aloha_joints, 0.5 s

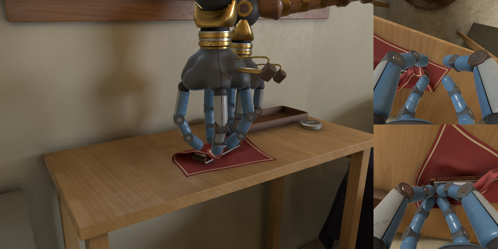R joints -2 35 -82 72 37 -76 -9, 461 210 804, -2 6 -100, 10 99 6, 11, tips 0 -15 179, 16 0 179, 0 16 179, -16 0 179. L joints -65 -47 33 122 24 -80 32, 301 300 836, 0 0 -100, -100 9 0, 44, tips 0 32 178, 32 0 179, 0 -32 179, -31 0 179. Torso joints 578. Base. Camera -301 459 1059, 94 -16 -29, -17 -98 -1
[-1.135, -0.828, 0.570, 2.123, 0.417, -1.396, 0.556, 0.22, 0.000, 0.032, 0.178, 0.032, 0.000, 0.179, 0.000, -0.032, 0.179, -0.031, 0.000, 0.179, -0.036, 0.615, -1.437, 1.258, 0.653, -1.334, -0.160, 0.06, 0.000, -0.015, 0.179, 0.016, 0.000, 0.179, 0.000, 0.016, 0.179, -0.016, 0.000, 0.179, 0.578, 0.000, 0.000, 0.000]

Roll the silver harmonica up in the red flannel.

[-1.135, -0.828, 0.571, 2.123, 0.418, -1.396, 0.556, 0.23, 0.000, 0.032, 0.178, 0.032, 0.000, 0.179, 0.000, -0.032, 0.179, -0.031, 0.000, 0.179, -0.036, 0.613, -1.438, 1.253, 0.651, -1.325, -0.162, 0.08, 0.000, -0.020, 0.180, 0.015, 0.000, 0.179, 0.000, 0.016, 0.179, -0.016, 0.000, 0.179, 0.578, 0.000, 0.000, 0.000]
